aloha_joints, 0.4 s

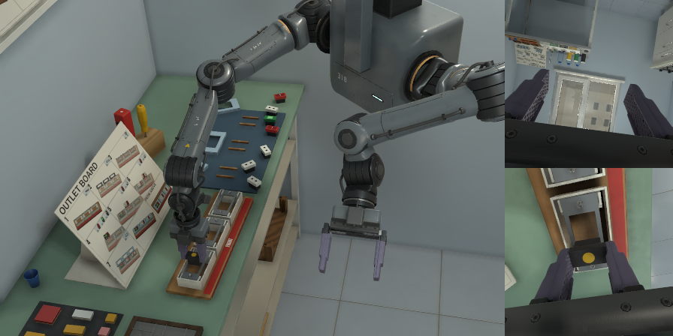R joints 80 6 -108 49 -69 4 97, 593 -95 95, 1 0 -100, -62 78 -1, 42. L joints 143 47 -147 129 -81 -39 -156, 511 431 420, 66 56 -50, -64 77 0, 94. Torso joints 603. Base. Camera 1136 1103 1403, -42 -66 -62, -81 58 -7
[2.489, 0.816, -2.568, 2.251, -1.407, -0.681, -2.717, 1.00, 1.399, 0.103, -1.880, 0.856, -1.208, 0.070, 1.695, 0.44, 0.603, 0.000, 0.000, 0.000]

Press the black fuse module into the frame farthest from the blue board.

[2.489, 0.816, -2.568, 2.251, -1.407, -0.681, -2.716, 1.00, 1.386, 0.023, -1.909, 0.706, -1.210, 0.134, 1.635, 0.34, 0.603, 0.000, 0.000, 0.000]
